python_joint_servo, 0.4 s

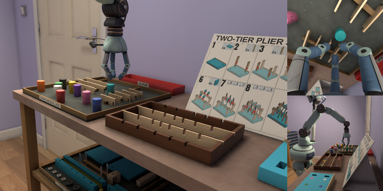R joints -22 27 93 -5 51 6, 472 198 93, 0 -1 -100, 94 33 0, 26, tips 0 -21 147, 18 10 147, -18 10 146. Torso joints 230. Base. Camera 84 -712 280, 48 84 -26, 87 -49 4
arm.servo_j([-0.392, 0.477, 1.616, -0.091, 0.898, 0.110])
arm.gripper.move(0.026)
arm.move_thumb(0.000, -0.021, 0.147)
arm.move_index(0.018, 0.010, 0.147)
arm.move_middle(-0.018, 0.010, 0.146)
torso.move(0.230)
base.move(0.000, 0.000, 0.000)

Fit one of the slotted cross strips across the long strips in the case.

arm.servo_j([-0.534, 0.581, 1.438, -0.101, 0.983, 0.259])
